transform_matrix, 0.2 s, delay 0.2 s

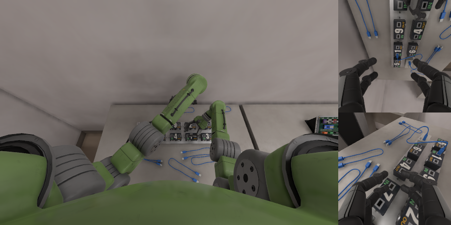R 366 -141 94, -41 64 -65, 82 57 5, 27, tips 19 -21 147, 18 21 146, -18 21 146, -18 -21 147. L 458 -29 249, 2 38 -92, -100 1 -2, 80, tips 18 48 147, 18 -48 147, -18 -48 147, -18 48 147. Base. Head 0 60. Camera 101 -7 848, 49 0 -87, 0 -100 0
right matrix: -0.406 0.818 -0.408 0.366 0.509 0.573 0.643 -0.141 0.759 0.053 -0.649 0.094; gripper: 0.027; thumb: 0.019 -0.021 0.147; index: 0.018 0.021 0.146; middle: -0.018 0.021 0.146; ring: -0.018 -0.021 0.147
left matrix: -0.001 -1.000 0.021 0.458 -0.924 0.009 0.382 -0.029 -0.382 -0.019 -0.924 0.249; gripper: 0.080; thumb: 0.018 0.048 0.147; index: 0.018 -0.048 0.147; middle: -0.018 -0.048 0.147; ring: -0.018 0.048 0.147
base: 0.000 0.000 0.000
head: -0.001 1.052

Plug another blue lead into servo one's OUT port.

right matrix: -0.406 0.818 -0.408 0.365 0.512 0.573 0.640 -0.138 0.757 0.051 -0.651 0.095; gripper: 0.026; ring: -0.018 -0.021 0.146
left matrix: -0.001 -1.000 0.021 0.457 -0.925 0.009 0.381 -0.025 -0.381 -0.019 -0.924 0.249
base: 0.013 -0.051 0.002
head: -0.003 1.053
